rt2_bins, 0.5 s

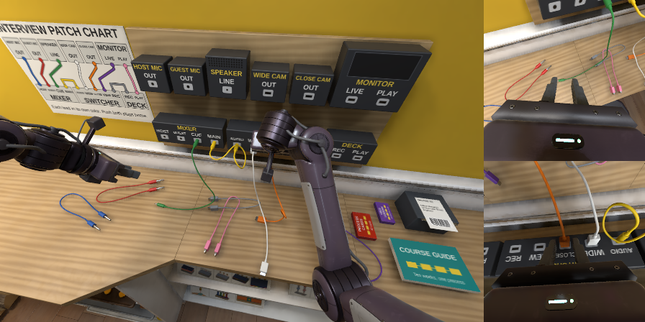R 604 -114 245, 61 -14 -78, 22 98 0, 33. L 550 294 227, 47 -33 -82, -57 -82 0, 28. Base. Head -2 44. Camera 138 -1 658, 72 -3 -70, -4 -100 0

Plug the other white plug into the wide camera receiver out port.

0 103 120 149 128 128 134 173 128 128 128 128 128 128 190 128 128 128 128 128
